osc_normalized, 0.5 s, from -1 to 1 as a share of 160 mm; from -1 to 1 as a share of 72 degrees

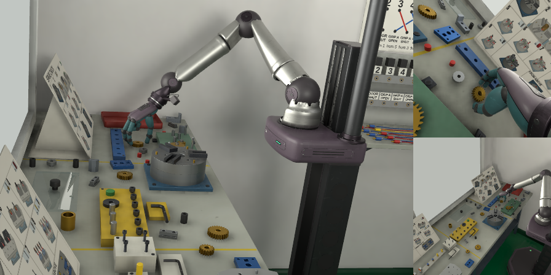R 565 -195 22, 0 0 -100, 97 24 0, 49, tips 15 15 124, 24 79 125, 6 79 125, -10 40 66, -21 39 60. Base. Camera 830 1627 631, -26 -92 -30, -97 23 11

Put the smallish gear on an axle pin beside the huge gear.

[0.002, 0.000, -0.029, 0.000, 0.000, 0.000, -0.01, -0.001, 0.007, 0.000, 0.000, 0.000, 0.000, 0.000, 0.000, 0.000, 0.000, 0.000, 0.000, 0.000, 0.000, 0.000, 0.000, 0.000, 0.000]
